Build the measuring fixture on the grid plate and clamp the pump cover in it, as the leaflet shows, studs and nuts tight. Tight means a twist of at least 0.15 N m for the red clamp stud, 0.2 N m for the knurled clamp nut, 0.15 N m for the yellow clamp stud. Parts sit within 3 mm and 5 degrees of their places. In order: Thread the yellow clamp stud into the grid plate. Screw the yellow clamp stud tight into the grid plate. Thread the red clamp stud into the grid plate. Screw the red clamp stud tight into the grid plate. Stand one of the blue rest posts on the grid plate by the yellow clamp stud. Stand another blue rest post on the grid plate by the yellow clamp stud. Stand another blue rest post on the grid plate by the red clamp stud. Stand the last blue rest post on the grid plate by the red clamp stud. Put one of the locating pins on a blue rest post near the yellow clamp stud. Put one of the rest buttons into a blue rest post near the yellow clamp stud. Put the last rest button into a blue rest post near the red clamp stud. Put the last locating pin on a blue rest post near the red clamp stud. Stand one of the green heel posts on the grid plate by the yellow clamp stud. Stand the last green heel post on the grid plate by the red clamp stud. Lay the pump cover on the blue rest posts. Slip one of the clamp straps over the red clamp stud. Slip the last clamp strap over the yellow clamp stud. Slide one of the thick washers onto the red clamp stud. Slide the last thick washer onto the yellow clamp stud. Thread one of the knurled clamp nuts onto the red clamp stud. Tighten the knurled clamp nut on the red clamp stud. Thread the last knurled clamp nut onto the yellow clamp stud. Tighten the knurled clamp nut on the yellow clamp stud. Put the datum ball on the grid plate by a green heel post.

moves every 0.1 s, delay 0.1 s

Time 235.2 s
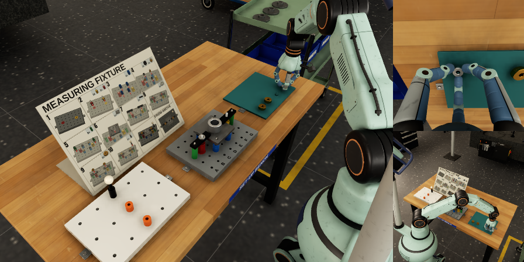C543 R592689523500600501406500466018t500483646i514508646m484509647e590581448

Ri494497497
Rt500506497
hold
hold
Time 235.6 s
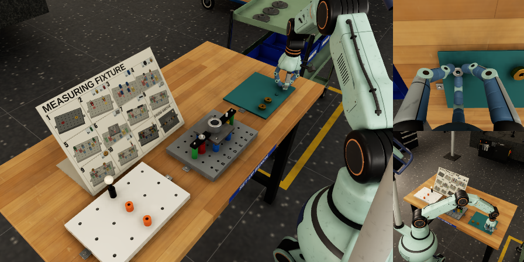C543 R592689523500600501406500466017t500483646i514507646m485509647e590581448

hold
R500500500
R500498500
R500496500
R500491500
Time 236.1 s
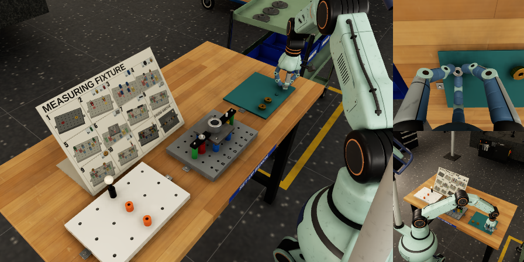C543 R592688523500600501406500466008t500487644i510506645m489505645e590581447

R499485499t500503499i495497497m506497497
R494476494t500503500i495497498m505498498
R500505500t500503500i495497498m504498498
Rt500503499m504498498
